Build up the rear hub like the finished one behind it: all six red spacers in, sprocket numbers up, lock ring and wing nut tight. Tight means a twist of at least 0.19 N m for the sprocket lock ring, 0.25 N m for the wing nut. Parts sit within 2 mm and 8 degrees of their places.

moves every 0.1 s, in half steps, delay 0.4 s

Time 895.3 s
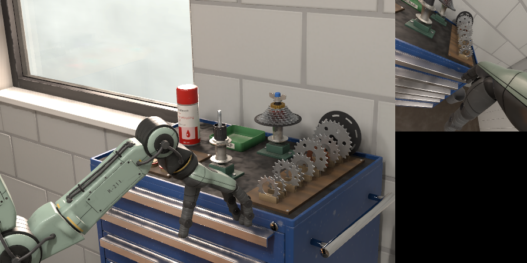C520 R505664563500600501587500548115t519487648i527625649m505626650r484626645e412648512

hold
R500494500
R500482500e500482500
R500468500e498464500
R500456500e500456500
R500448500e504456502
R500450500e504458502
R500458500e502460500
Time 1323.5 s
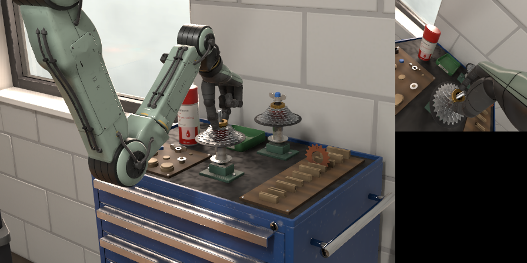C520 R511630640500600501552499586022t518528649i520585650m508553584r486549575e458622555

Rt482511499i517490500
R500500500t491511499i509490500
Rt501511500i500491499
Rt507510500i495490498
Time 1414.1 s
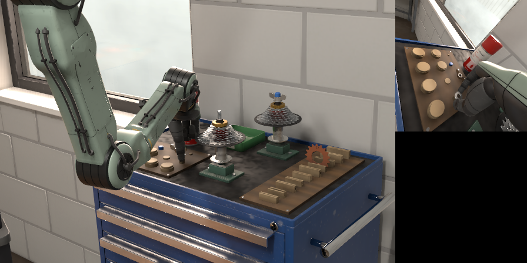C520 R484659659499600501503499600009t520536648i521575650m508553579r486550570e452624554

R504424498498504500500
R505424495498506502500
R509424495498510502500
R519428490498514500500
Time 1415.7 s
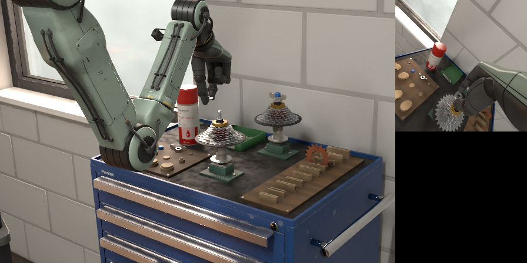C520 R508616643498600501547500588009t520536648i521575650m508553579r486550570e464619562

hold
hold
R500498500500502500500
hold
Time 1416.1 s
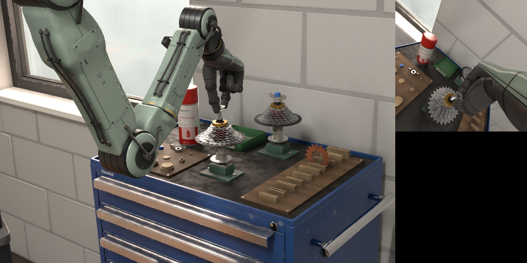C520 R512621640499600501551500586009t520536648i521575650m508553579r486550570e463620559

hold
R498502502
R496504502
R496504502
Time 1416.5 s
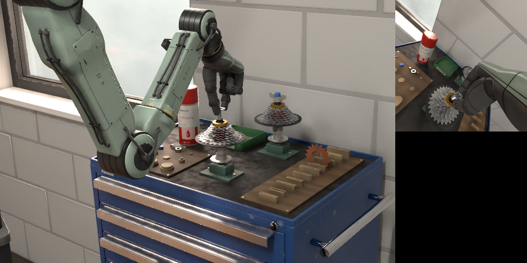C520 R512621640499600501552500586009t520536648i521575650m508553579r486550570e462620559

hold
R498502500
hold
hold
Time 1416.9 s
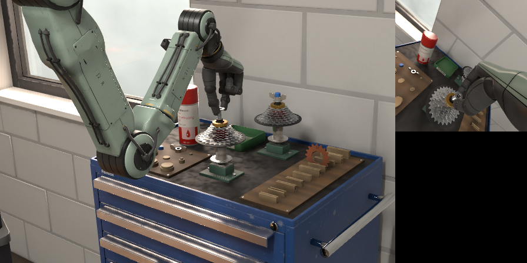C520 R511621640499600501552500586009t520536648i521575650m508553579r486550570e462620559

hold
hold
R502502498
R502504498
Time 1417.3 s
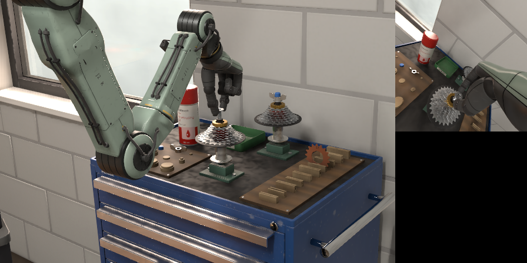C520 R511622641499600501552500586009t520536648i521575650m508553579r486550570e462620559

R500504500
R500504500
R500506500
R500508500
R500510500
R500510500
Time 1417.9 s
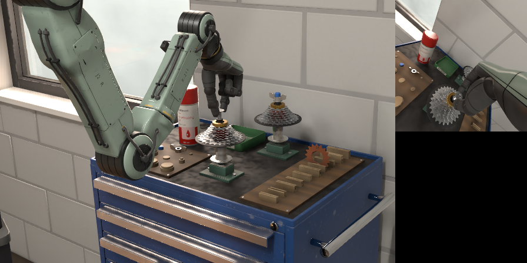C520 R511623640499600501552500586009t520536648i521575650m508553579r486550570e462620559

R500510500
R500510500
R500508500
R500506500
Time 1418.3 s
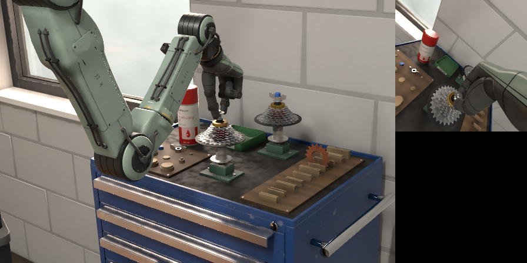C520 R511625640499600501552500586009t520536648i521575650m508553579r486550570e461621558

R498506500
hold
R500502500t501506498i500496499m500501499r500501500
hold
